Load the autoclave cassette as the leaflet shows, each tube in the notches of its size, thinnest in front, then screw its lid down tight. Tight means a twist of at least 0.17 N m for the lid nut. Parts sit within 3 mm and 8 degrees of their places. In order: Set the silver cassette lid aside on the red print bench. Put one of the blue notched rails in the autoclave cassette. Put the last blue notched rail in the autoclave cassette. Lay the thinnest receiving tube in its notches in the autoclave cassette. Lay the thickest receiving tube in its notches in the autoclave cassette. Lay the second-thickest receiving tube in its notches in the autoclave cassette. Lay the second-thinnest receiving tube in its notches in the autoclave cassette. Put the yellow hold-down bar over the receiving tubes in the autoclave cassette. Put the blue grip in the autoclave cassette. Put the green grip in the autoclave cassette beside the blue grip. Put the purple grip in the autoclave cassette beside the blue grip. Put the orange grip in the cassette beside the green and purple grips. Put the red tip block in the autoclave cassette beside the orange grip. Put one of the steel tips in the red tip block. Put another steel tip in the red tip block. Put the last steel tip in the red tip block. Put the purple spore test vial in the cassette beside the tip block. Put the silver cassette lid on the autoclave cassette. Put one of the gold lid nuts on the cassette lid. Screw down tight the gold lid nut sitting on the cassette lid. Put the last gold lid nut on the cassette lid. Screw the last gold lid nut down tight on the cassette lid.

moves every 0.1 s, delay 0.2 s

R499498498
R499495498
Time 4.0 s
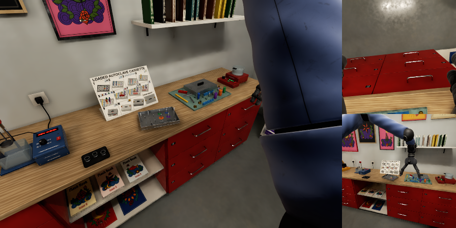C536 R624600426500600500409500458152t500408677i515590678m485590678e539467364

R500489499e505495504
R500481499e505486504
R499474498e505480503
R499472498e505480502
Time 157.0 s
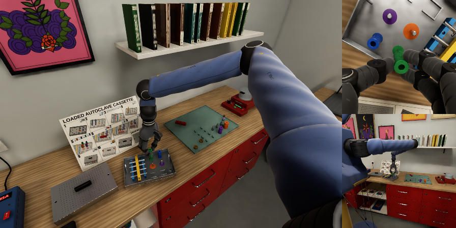C536 R472668398497600495431494428009t500483676i515515678m485513678e576544395

R499505498
R500505499
R500505499
R500504499
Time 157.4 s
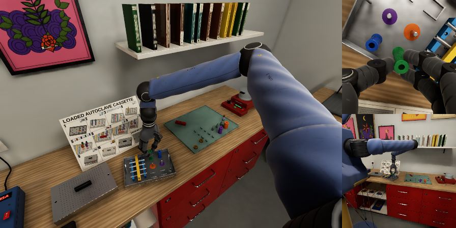C536 R472670398497600495431494428009t500483676i515515678m485513678e575545395

R500504499
R500504499
R500504499
R500503499
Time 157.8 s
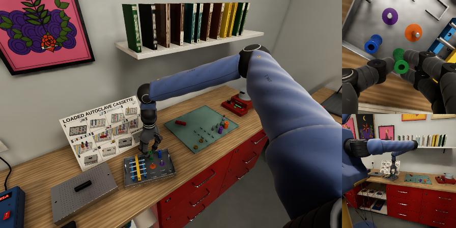C536 R472673398497600495431494427009t500483676i515515678m485513678e575547395

R500503499
hold
R500500498
hold
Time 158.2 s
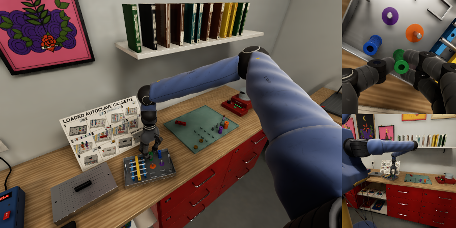C536 R472675398497600495431494428009t500483676i515515678m485513678e575548395

hold
hold
Rt500505498i500494498m500497499
R499499499t500499500i500499500m500499500
Rt500498500i500501500m500501500
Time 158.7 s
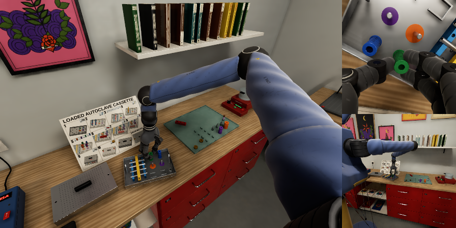C536 R472675398496600495431494428009t500483676i515515678m485513678e575548395

Rt500498500i500503500m500503500
Rt500497500i500504500m500504500
hold
Rt500499500m500503500
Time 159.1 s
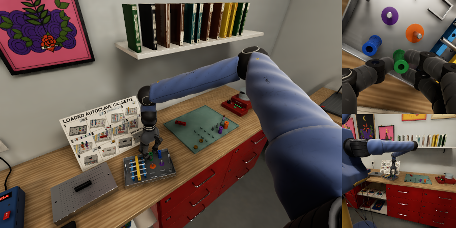C536 R472675398497600495431494428013t500481676i515518679m485515678e575549395

Rm500501500
hold
Rm500501500
R500494498m500502500
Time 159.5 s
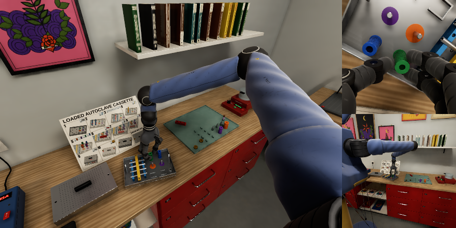C536 R472675398497600495431494428018t500479677i515520679m485518678e575549395

R500486499t500499500
R503477500e506486498
R509473503
R521475508t500495500i500505499m500505500
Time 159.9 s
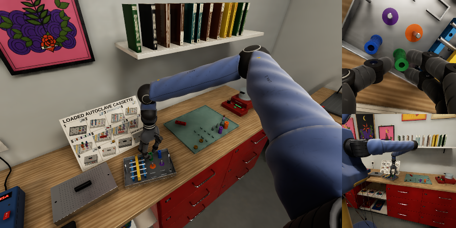C536 R473672398496600495431494428020t500478677i515520679m485520678e576547395

R537482515
R548488522e544495488
R553494526i500502500e546496486
R556497527500501499500e545499485
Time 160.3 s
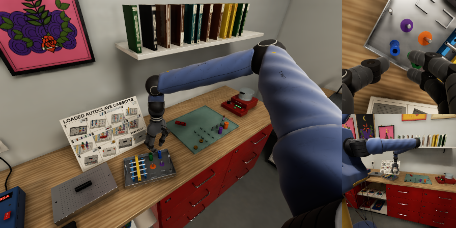C536 R484664403496600495431494428028t500474677i515524678m485524678e586542393

R557499526e544503484
R557498526e542503483
R559499526501501499500e540504482
R558499526e537504482
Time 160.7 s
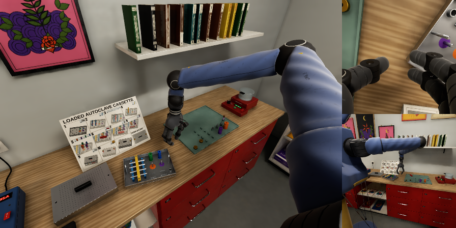C536 R507663415496600495431494428030t500473677i515525678m485525678e604541386

R557499526e534503482
R556498526501500499500e530503483
R556498527e526502484
R556498527501501499500
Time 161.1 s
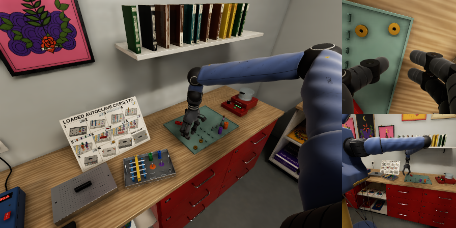C536 R532664426496600495430494429030t500473677i515525678m485525678e621542378

R558499527
R556499527502501499500
R555499526e514503490
R549498523e509499493
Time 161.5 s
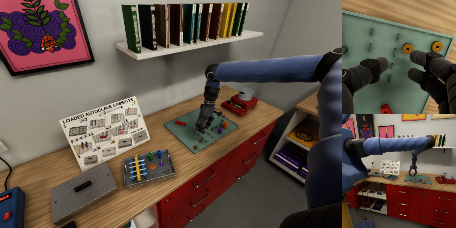C536 R556663438497600496430495429030t500473677i515525678m485525678e632543371

R543497521e507502495
R536499516e503504498
R530501513
R521503509
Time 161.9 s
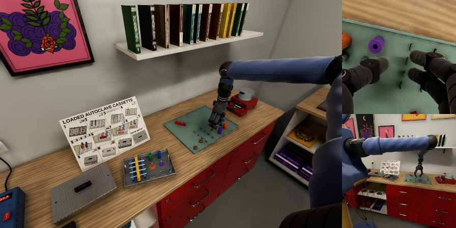C536 R576664449497600497429495429030t500473677i515525678m485525678e638545367

R513504505
R505504502
R501502499
hold
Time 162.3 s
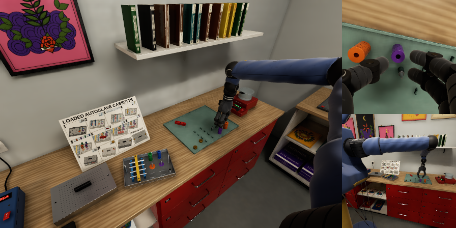C536 R583666452497600497429496429030t500473677i515525678m485525678e639545365

hold
hold
R500506499
R500513499
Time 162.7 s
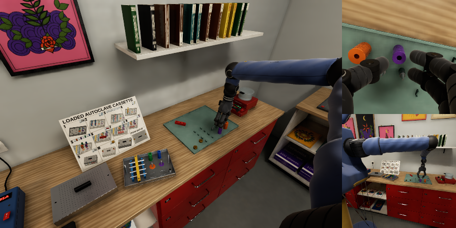C536 R584666452497600497429496429030t500473677i515525678m485525678e639545365

R500516499
R499514499
R500512498
R500508498
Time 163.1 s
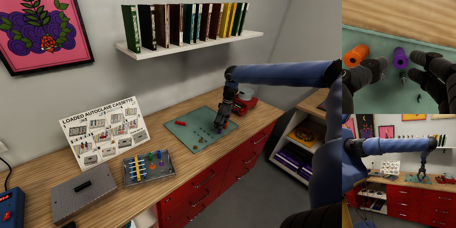C536 R584672453497600497429496429030t500473677i515525678m485525678e638547366

hold
hold
R499498498t500504500i500496500m500496500
Rt500505500m500495500
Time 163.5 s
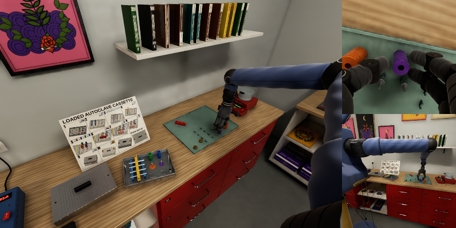C536 R584675452497600497429496429030t500473677i515525678m485525678e638549367

Rt500505500i500496500m500495500
Rt500505500i500496500m500495500
Rt500505500i500496500m500495500
Rt500505500i500496500m500495500
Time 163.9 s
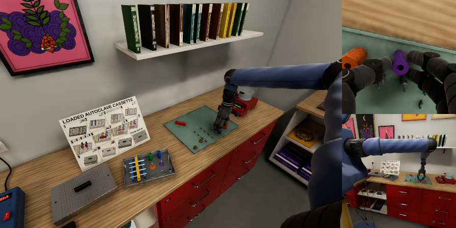C536 R584675452497600497429496429020t500478677i515521678m485520678e638549367

Rt500499500i500495500m500500499
Rt500504498i500498499m500497498
Rt500509496i500495498m500494498
Rt500510496i500496498
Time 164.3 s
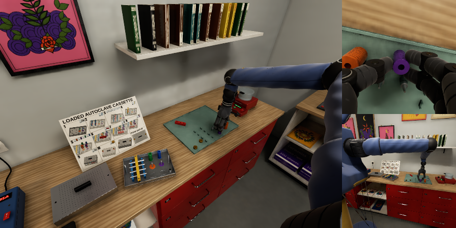C536 R584675452497600497429496429016t500479677i515518678m485518678e638549367

Ri500495498
R499497499
R499490499t500507498i500494498
R498482498m500494498
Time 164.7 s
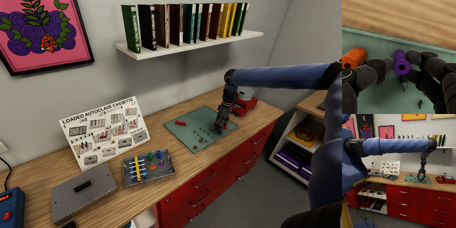C536 R584675452497600497429496429014t500482676i515518678m485517678e638549367

R496470496e500489499
R493461493
R481455487t500508497
R469458479t500509496i500493497m500493497
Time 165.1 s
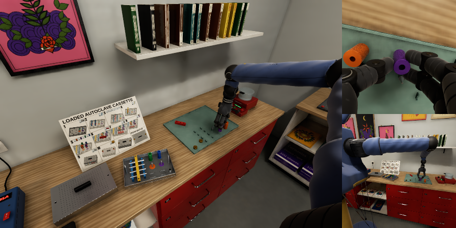C536 R583667452497600498429496429014t500482676i515518678m485517678e639547365

R456467472t500510496i500492497m500492497
R450479467t500511496e490491507
R446489464i500492497e486492510
R444494462499499500500e484495512
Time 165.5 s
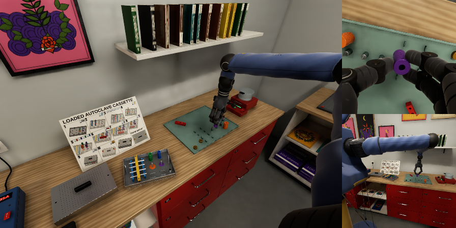C536 R569652443497600498429497429013t500482676i515518678m485517678e640542364

R444498463e481497514
R445498463
R445499463
R445499463499499501500
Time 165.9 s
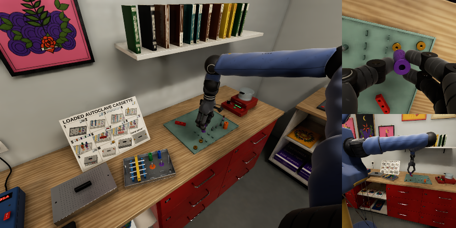C536 R547651428498600498430498429013t500482676i515518678m485517678e635538368

R443499463e466485519
R444499463e462480519
R444499463e461486519
R445502462499499501500e461497519
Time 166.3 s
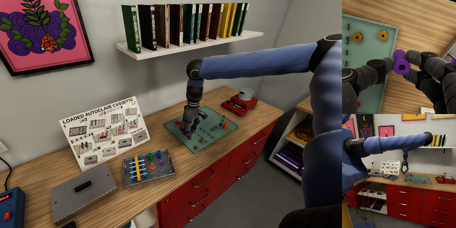C536 R524651413498600498430497428013t500482676i515518678m485517678e623536375

R447504464e459501519
R450508467e459503518
R456513472
R464519475
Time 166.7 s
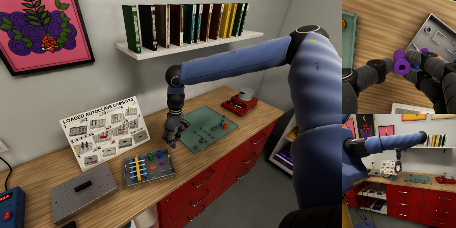C536 R502652398498600498431497428013t500482676i515518678m485517678e606531384

R476522482
R486523489
R494518495
R498513498
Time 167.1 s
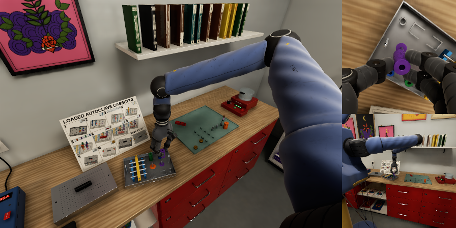C536 R489661390498600497431497428013t500482676i515518678m485517678e592534390

R499505499
hold
hold
R500499498
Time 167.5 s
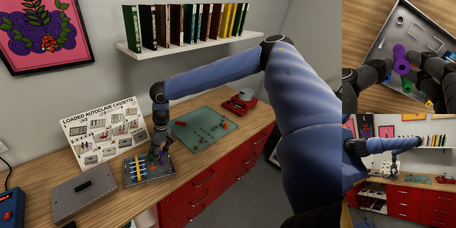C536 R488666389498600497431496428013t500482676i515518678m485517678e589539391

R500499499500499501500
R501500500499499502500
R501501500499500502500
R501502500
R499501499e500500500
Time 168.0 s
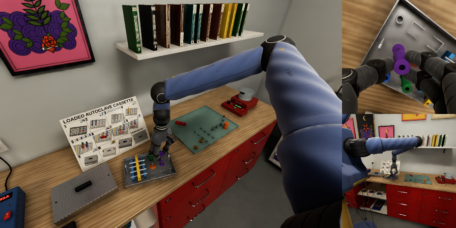C536 R488666389496600496432495427013t500482676i515518678m485517678e591539391

R498501498
R498501498
R499502499
R500503499
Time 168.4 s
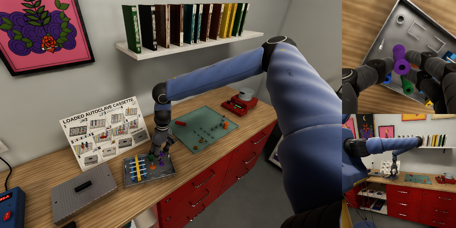C536 R488668390495600496432494427013t500482676i515518678m485517678e591539391

R500504499
R499504499
R499504499
R499504498
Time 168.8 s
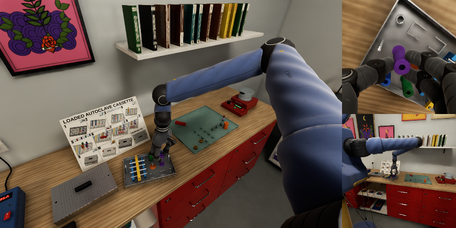C536 R488670390495600496432494427013t500482676i515518678m485517678e591541391

R500504499
R500504499
R500504499
R500504499
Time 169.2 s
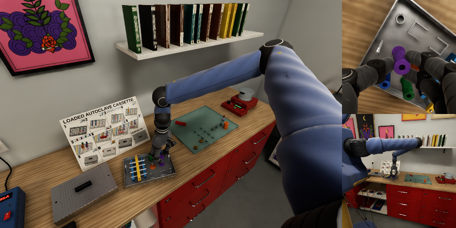C536 R488672390495600496432494427013t500482676i515518678m485517678e591542391

R500505499
R500505499
R500504498
R500502498
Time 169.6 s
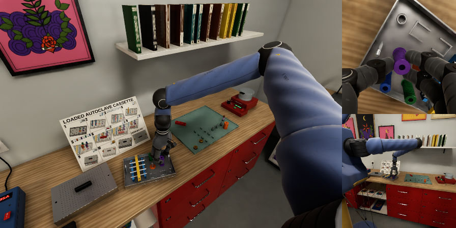C536 R488674390495600496432494427013t500482676i515518678m485517678e590544391

hold
R500499499
hold
hold
